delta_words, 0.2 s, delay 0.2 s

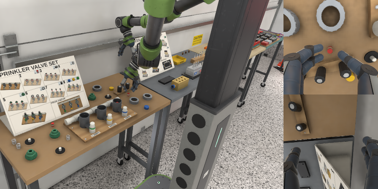R -32 621 1551, 0 100 0, -73 0 68, 126, tips 0 -75 146, 12 74 147, -12 74 147. L 0 738 1314, 0 100 0, -91 0 -42, 29, tips 0 23 146, 12 -24 147, -12 -22 147. Camera 792, 5 50 86, 99 -11 0

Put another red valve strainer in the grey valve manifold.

R right 0 tipaway 0 L down 2 away 2 tipaway 0 close 4t500499500i500503500m500501500
